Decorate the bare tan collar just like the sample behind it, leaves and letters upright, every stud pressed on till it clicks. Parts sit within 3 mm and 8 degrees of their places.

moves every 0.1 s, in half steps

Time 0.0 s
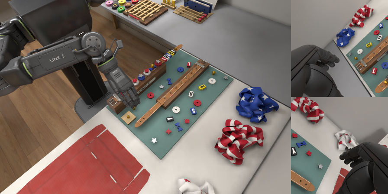C556 R472624337500600500566500425081t513490603i518589604m503589605r489590602l476588586e382585334 L525598445500600500434500575080t513510603i518411604m503410605r489410602l476412586e472568526

R497498501 L497498501
R497494501 L497494501
R497480501e502484501 L497480501e503482499
R496462500e500464500 L496462500e503464499
R496444500e500448500 L496444500e501448498
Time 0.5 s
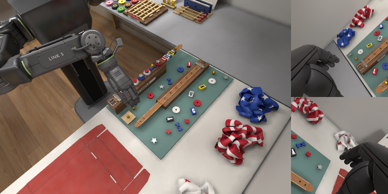C556 R472622337500600500566500425081t513490603i518589604m503589605r489590602l476588586e382583334 L526596445500600500434500575080t513510603i518411604m503410605r489410602l476412586e472566526

R496434500e502442501 L496434500e502444496
R497436501e504444502 L497436501e502444496
R497440501e504446502 L497440501e504446497
R497446501e502448501 L497446501e503446499
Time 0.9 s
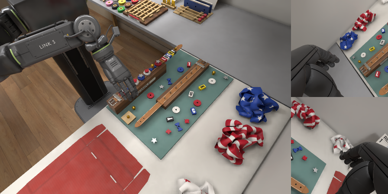C556 R472610337500600500566500425081t513490603i518589604m503589605r489590602l476588586e382573334 L525585445500600500434500575080t513510603i518411604m503410605r489410602l476412586e472556526

R497452501e500448500 L496450500e502448501
R497464501e501458498 L496462500e502454501
hold
hold
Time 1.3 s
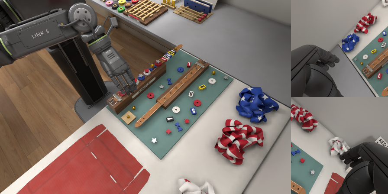C556 R472604338500600500566500425081t513490603i518589604m503589605r489590602l476588586e382565334 L525578445500600500434500575080t513510603i518411604m503410605r489410602l476412586e472548526

hold
hold
hold
hold
R496498500 B502500500
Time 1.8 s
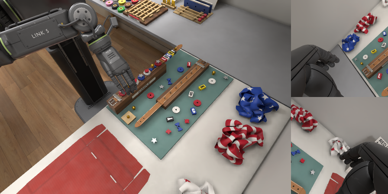C556 R472604338500600500566500425081t513490603i518589604m503589605r489590602l476588586e382565334 L525578445500600500434500575080t513510603i518411604m503410605r489410602l476412586e472548526

B510498500
B522494500
B534491500
B543489500
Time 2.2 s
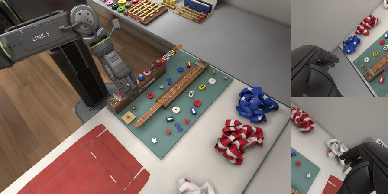C556 R475603331500600500566500425081t513490603i518589604m503589605r489590602l476588586e386565326 L529578439500600500434500575080t513510603i518411604m503410605r489410602l476412586e477548518

B549488500
B550488501
B547488501
B540490500
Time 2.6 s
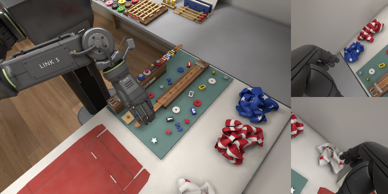C556 R486604311500600500566501425081t513490603i518589604m503589605r489590602l476588586e396565308 L540578418499600500434499575080t513510603i518411604m503410605r489410602l476412586e486548500

B530493500
B517496500
hold
hold
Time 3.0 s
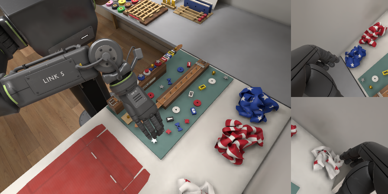C556 R490604303500600500566501425081t513490603i518589604m503589605r489590602l476588586e400565300 L543578411500600500434499575080t513510603i518411604m503410605r489410602l476412586e489548493

hold
L498500499
hold
hold
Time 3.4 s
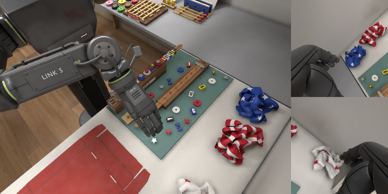C556 R489604304500600500566500425081t513490603i518589604m503589605r489590602l476588586e400565300 L543578412500600500434500575080t513510603i518411604m503410605r489410602l476412586e490548492

hold
hold
hold
Lr500501500
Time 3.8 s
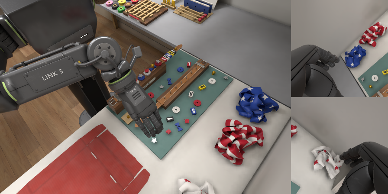C556 R489604304500600500566500425081t513490603i518589604m503589605r489590602l476588586e400565300 L543578412500600500434500575080t513510603i518411604m503410605r489410602l476412586e490548493

Li501500500r500515501l500505502
Li502500500m501500500r500540492l503528506
Lm502500500r502553468l506550491
Lr502540454l506549467
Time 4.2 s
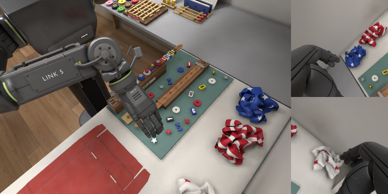C556 R489604304500600500566500425081t513490603i518589604m503589605r489590602l476588586e400565300 L543578412500600500434500575080t513510603i519411604m504410605r490449594l480439591e490548493

Lr502517462l502528460
Ll501506474
Ll501498490
L496500498t500498501i500505501m500502500l501499497
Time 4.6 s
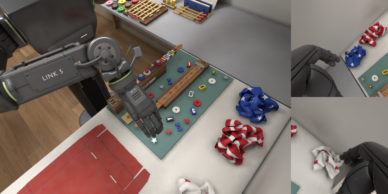C556 R489604304500600500566500425081t513490603i518589604m503589605r489590602l476588586e400565300 L543578412500600500434500575080t513511603i520411604m505410605r492466556l482467552e490548493

R493496496 L493506496500508500500t500493501i500511501m500508500
R488494493e494490499 L489514494500516500500t500489501i500514501m500512500
R482490491e488482498 L482524491500528500500t500488501i500512500m500512500l500500499
R480488487e483476498 L477532488500536500500t500488500i500511500m500512500
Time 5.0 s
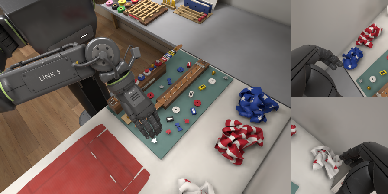C556 R488603303500600500566500425081t513490603i518589604m503589605r489590602l476588586e399564300 L542580411500600500440500580064t513500605i520425606m505421605r492466556l482467551e491551493

R474484484e474468498 L473538486500542500500t500488500i500511500m500512500
R472482481e471466498 L473540483500546500500t500488500i500511500m500512500
R467480480e469462499 L473542483500546500500t500489500i500505500m500511500
R467480478e468462501 L473542483500548500500t500496500i500504500m500505500
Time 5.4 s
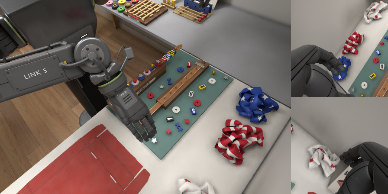C556 R484601300500600500566500425081t513490603i518589604m503589605r489590602l476588586e394558299 L538587408500600500462500593037t513487605i520437606m505436605r492466556l482467550e494557493

R465480477e465460502 L473542483500548500500t500497500m500504500
R467480478e467462503 L473542483500546500500m500501500
R467478478e468462506 L473542483500546500500t500491498i500505499m500505499r500500498l500500499
R467478478e469464506 L473542483500546500500t500499500i500501500m500501500r500500499l501500500
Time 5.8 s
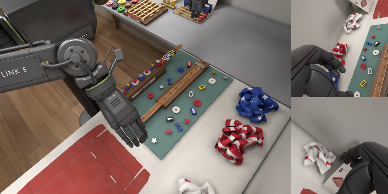C556 R479597296500600500566500425081t513490603i518589604m503589605r489590602l476588586e388552300 L534595405500600500489500599030t513483604i520440605m505439605r492466556l482467550e498563492

R465480477e469474504 L473542483500548500500t500499500l500500501
R467480478 L473542483500548500500r500500501l500500501
R465480477 L473542483500546500500m500499500
R467480478 L473542483500546500500
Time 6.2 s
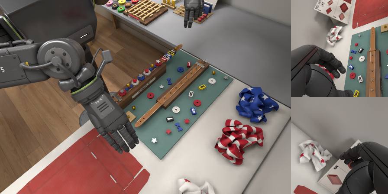C556 R474594292500600500566500425081t513490603i518589604m503589605r489590602l476588586e382548300 L530602402500600500517500598029t513482604i520440606m505440605r492466556l482467550e502569489

R465480477 L473542483500546500500
R467480478 L473542483500546500500
R467480478 L474542484500546500500
R467480478 L474542484500548500500
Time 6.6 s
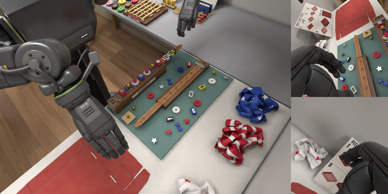C556 R469591288500600500566500425081t513490603i518589604m503589605r489590602l476588586e377548299 L526610399500600500543500590029t513482604i520440606m505440605r492466556l482467550e507577485

R465480477 L473542483500548500500
R465480477e471488503 L474542481500548500500e524550459
R465480477e471478507 L474542481500546500500e525530461
R467480478e473480508 L473544483500546500500e522508462
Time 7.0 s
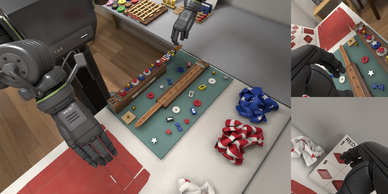C556 R463588284500600500566500425081t513490603i518589604m503589605r489590602l476588586e371547299 L522617396500600500567500574029t513482604i520440606m505440605r492466556l482467550e511585478

R467478478e473490504 L473544483500546500500e522494462
R467480478e474498502 L473546483500546500500e522490459
R465480477 L474550484501546498500e522490458
R467480478 L474556484501546498500e522494455
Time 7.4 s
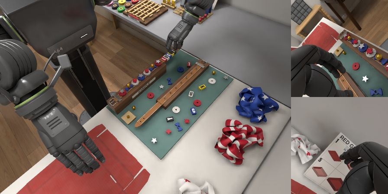C556 R458584280500600500566500425081t513490603i518589604m503589605r489590602l476588586e366546299 L518625392500600500585500553029t513482604i520440606m505440605r492466556l482467550e515584472

R466480480 L474564484501546498500e521500452
R466480480 L474572484500546500500e520508449
R467482480 L473586483500546500500e519516442
R472482481 L474600484500546500500e518514440
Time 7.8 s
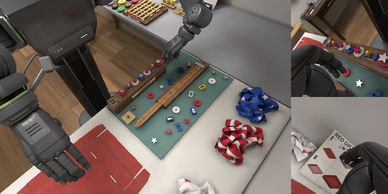C556 R453581276500600500566500425081t513490603i518589604m503589605r489590602l476588586e361546299 L514638389500600500596500528029t513482604i520440606m505440605r492466556l482467550e518584464

R476484485 L477612488500538500500e517514434
R480488487 L484614492500528500500e512520443
R482490491 L490598497498516499500e507524456
R486492493 L494576499
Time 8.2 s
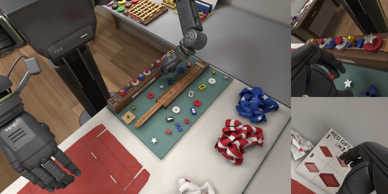C556 R449579273500600500566500425081t513490603i518589604m503589605r489590602l476588586e359546299 L511657387499600501600501510029t513482604i520440606m505440605r492466556l482467550e521588454

L497544501
R494496499
hold
hold
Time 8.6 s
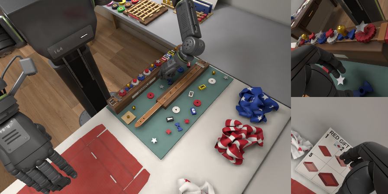C556 R449579273500600500566500425081t513490603i518589604m503589605r489590602l476588586e358546299 L511663387500600500600500509029t513482604i520440606m505440605r492466556l482467550e521589453

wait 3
R496498503 L496496503
hold
hold
R496498503
hold
hold
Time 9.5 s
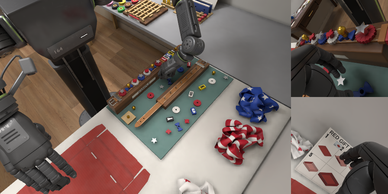C556 R448578273500600500566500425081t513490603i518589604m503589605r489590602l476588586e358546299 L511662387500600500600500509029t513482604i520440606m505440605r492466556l482467550e521589453

L504510505500498500500
L511522510500496500500
L512542511
L509552509
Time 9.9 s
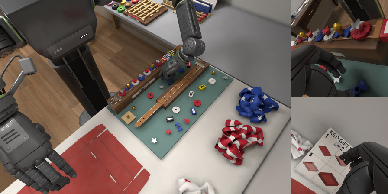C556 R448578273500600500566500425081t513490603i518589604m503589605r489590602l476588586e358546299 L512666389500600500599500511029t513482604i520440606m505440605r492466556l482467550e521591453

L503550504
L499540502
L497524501
hold
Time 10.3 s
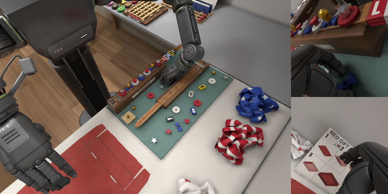C556 R448578273500600500566500425081t513490603i518589604m503589605r489590602l476588586e358546299 L513673389500600500599501511029t513482604i520440606m505440605r492466556l482467550e520594451

L499502502
hold
Li500499500
hold
Lt500495500i500505500m500505500
hold
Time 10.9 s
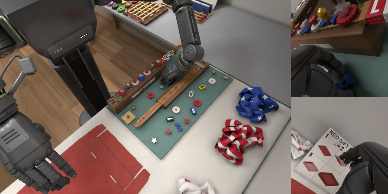C556 R448578273500600500566500425081t513490603i518589604m503589605r489590602l476588586e358546299 L513673389500600500599500511026t513480605i520441606m505442605r492466556l482467550e520594451

Li500506500m500505500
Lt500495500i500506500m500505500
Li500506500m500505500
Lt500496500i500507500m500505500
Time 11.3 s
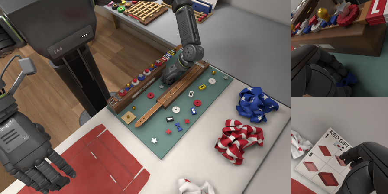C556 R448578273500600500566500425081t513490603i518589604m503589605r489590602l476588586e358546299 L513673389500600500599500511015t513475605i520447606m505448605r492466556l482467550e520594451

Lt500496500i500507499m500505500
Lt500495500i500508499m500505500
L501498503501498498500t500500499i500505499m500503500
L501478503501496498500t500495499m500502499r500500499l500500499
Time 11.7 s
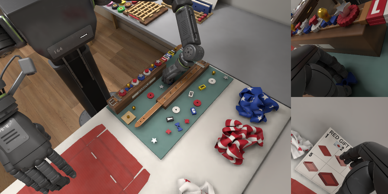C556 R448579273500600500566500425081t513490603i518589604m503589605r489590602l476588586e358546299 L513673389500600500599500511011t512475605i520451606m505451606r492466556l482467550e520594451

L504456502500490500500t501490497i499504498m500503498r500500498l500500498
L508440502500478500500t502485495i499505498m500504497r500500497l501500498
L512440504500466500500t502488496i499504498l501500498
L516452504500458500500t501491497m499503498r500500498l501500498
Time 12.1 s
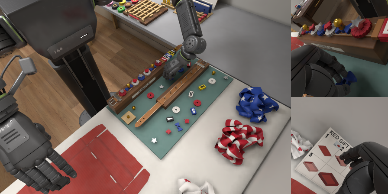C556 R448578273500600500566500425081t513490603i518589604m503589605r489590602l476588586e358546299 L514665389500600500598500522008t513472604i520451606m506451605r492466553l482467548e520591456

L518462505500454500500t501493498r500500498
L520474504500452500500r500500498l500500498
L520480506500452500500r500500498l500500498
L520484506500452500500
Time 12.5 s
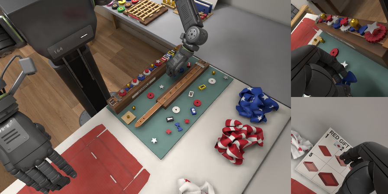C556 R448578273500600500566500425081t513490603i518589604m503589605r489590602l476588586e358546299 L518660390500600501586499551009t512473604i520451605m505451605r492467551l482467546e518588463

L520486506500452500500t502492498r500500498l500499498
L520490506500452500500
L520492506498452499500
L519494503498452499500m500503499r500499499l500499499
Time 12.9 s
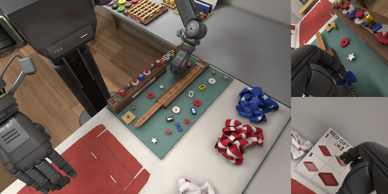C556 R448578273500600500566500425081t513490603i518589604m503589605r489590602l476588586e358546299 L522658391500600501568499573009t513473604i520451605m505451605r492467549l482466544e516587469

L519494503498450499500
L518494505500452500500
L518496505499452502500
L520496506498452499500t501492498r500499499
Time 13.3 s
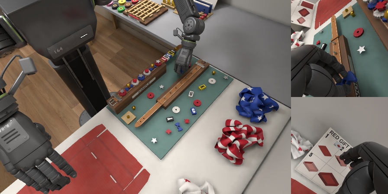C556 R448578273500600500566500425081t513490603i518589604m503589605r489590602l476588586e358546299 L525657391500600500545500589009t513473604i520451605m505451605r492466548l482465544e514586474

L520498504498452499500
L520498506500452500500
L518498505500452500500
L518498505500452500500
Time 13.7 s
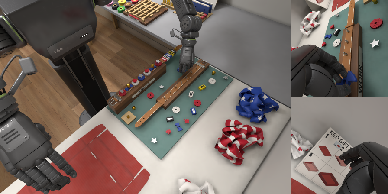C556 R448578273500600500566500425081t513490603i518589604m503589605r489590602l476588586e358546299 L529657392500600501517500598009t513473604i520451605m505451605r492465548l482465544e511585478

L519498503498452499500
L519500503498452499500
L518500505498452499500
L518500505500452500500
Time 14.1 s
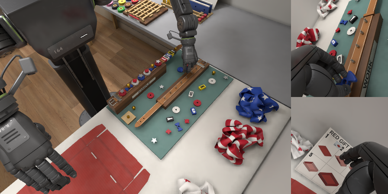C556 R448578273500600500566500425081t513490603i518589604m503589605r489590602l476588586e358546299 L533658393500600500489500599009t513473604i520451605m505451605r492465548l482465544e510584480

L518500505500452500500
L520500504500450500500
L520500504500450500500
L520502504500450500500
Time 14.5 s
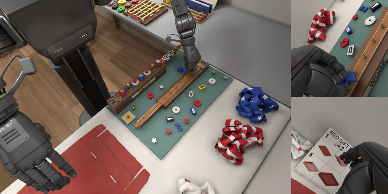C556 R448578273500600500566500425081t513490603i518589604m503589605r489590602l476588586e358546299 L536658394499600500461500592009t513473604i520451605m505451605r492465548l482465544e509584481

L519504503499452497500
L518506505499454497500
L516506504499456497500t501490497i499505499m500505498r499499499l500500499
L514510503500464500500t501492498i499504499m500504499
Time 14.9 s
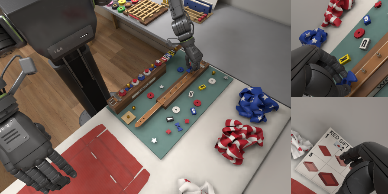C556 R448578273500600500566500425081t513490603i518589604m503589605r489590602l476588586e358546299 L540659394500600500438500579009t513473604i520451605m505451605r492464547l482465543e510585480

L510512503500474500500
L504510500500484500500
hold
hold
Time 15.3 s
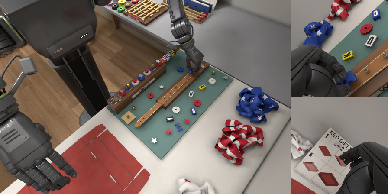C556 R448578273500600500566500425081t513490603i518589604m503589605r489590602l476588586e358546299 L541661394500600500431500572009t513473604i520451606m506451605r491464547l482465543e511585479

hold
hold
L501502503500508500500
L503504504500512500500
L504510505500514500500
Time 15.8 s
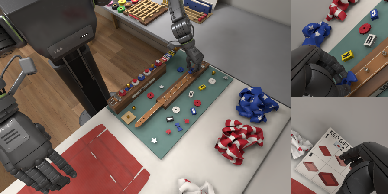C556 R448578273500600500566500425081t513490603i518589604m503589605r489590602l476588586e358546299 L541662395500600500434500575009t513473604i520451606m506451605r491464547l482465543e511585479

L503514504
L501520503
L498522499
L498518499
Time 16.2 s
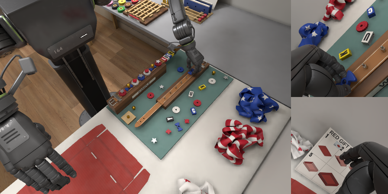C556 R448578273500600500566500425081t513490603i518589604m503589605r489590602l476588586e358546299 L542664395500600500436500577008t513473604i520452605m505452605r491464547l482465543e511586478

Lt500491497
L497510501t501489496
Lt501488496m499503498
Lt502487496i500504499
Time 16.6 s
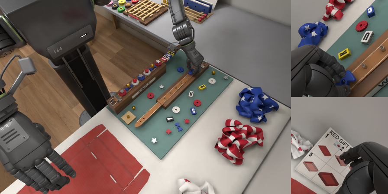C556 R448578273500600500566500425081t513490603i518589604m503589605r489590602l476588586e358546299 L542665395500600500436500577008t512473604i520452605m505452604r491464547l482465543e511586478

Lt502488497
L499496502m500503499
L499478502
L497470501
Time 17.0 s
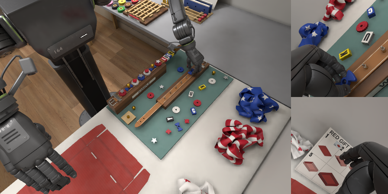C556 R448579273500600500566500425081t513490603i518589604m503589605r489590602l476588586e358546299 L542663395500600500436500577008t513472604i520451606m505451605r491464547l482465543e511586478

L497474501t501490497i499504499
Lt501492498i499504499m500504499
hold
hold
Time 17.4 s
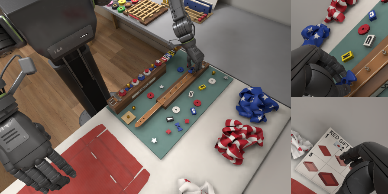C556 R448578273500600500566500425081t513490603i518589604m503589605r489590602l476588586e358546299 L542661395500600500436500577008t513472604i520451606m506451605r491464547l482465543e511585479

hold
L497508501
L497516501500498500500
L497524501
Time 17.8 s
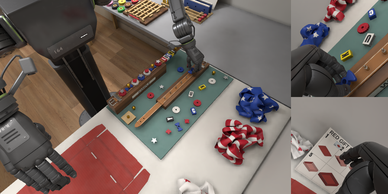C556 R448578273500600500566500425081t513490603i518589604m503589605r489590602l476588586e358546299 L542663395500600500436500577008t513472604i520451606m506451605r491464547l482465543e511586479

L497526501
L497520501
hold
Lt501491497i499505498m499504498
